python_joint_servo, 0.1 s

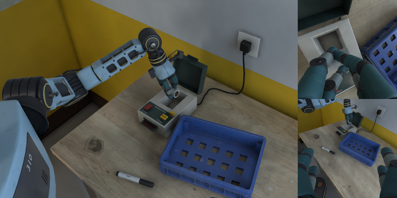R joints 35 43 -21 123 104 -74 48, 405 -52 366, 2 89 -45, 99 4 14, 112, tips 19 -66 131, 19 66 131, -19 66 131, -19 -66 131. L joints 0 47 26 91 -124 96 -81, 432 524 138, 28 -13 -95, 37 -90 24, 0, tips 18 -18 125, 19 -26 140, -19 -7 138, -19 11 140. Torso joints 836. Camera 390 -312 963, -4 70 -72, 99 -4 -9
right.servo_j([0.616, 0.759, -0.369, 2.141, 1.810, -1.298, 0.844])
right.gripper.move(0.112)
right.move_thumb(0.019, -0.066, 0.131)
right.move_index(0.019, 0.066, 0.131)
right.move_middle(-0.019, 0.066, 0.131)
right.move_ring(-0.019, -0.066, 0.131)
left.servo_j([-0.006, 0.817, 0.462, 1.597, -2.158, 1.675, -1.411])
left.gripper.move(0.000)
left.move_thumb(0.018, -0.018, 0.125)
left.move_index(0.019, -0.026, 0.140)
left.move_middle(-0.019, -0.007, 0.138)
left.move_ring(-0.019, 0.011, 0.140)
torso.move(0.836)

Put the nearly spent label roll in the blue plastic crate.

left.servo_j([-0.001, 0.820, 0.460, 1.596, -2.153, 1.682, -1.408])
left.move_thumb(0.018, -0.029, 0.117)
left.move_index(0.019, 0.005, 0.132)
left.move_middle(-0.019, -0.022, 0.141)
